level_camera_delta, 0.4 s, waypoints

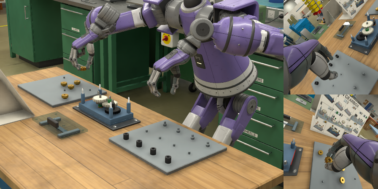R -223 530 1761, -2 100 -1, -97 -2 -26, 19, tips 15 29 125, 24 63 126, 6 63 125, -10 43 56. L 77 498 1396, -1 100 -1, 97 1 25, 39, tips 15 -20 125, 21 -74 125, 4 -74 125, -13 -75 121. Base. Camera 662, 0 34 94, 100 -1 0

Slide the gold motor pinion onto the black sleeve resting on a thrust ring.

R547503412501522500485t500513497i499495498m500494498r500501500 L500501500500500500499t500500500i500500500m500500500r500500500 B500500500
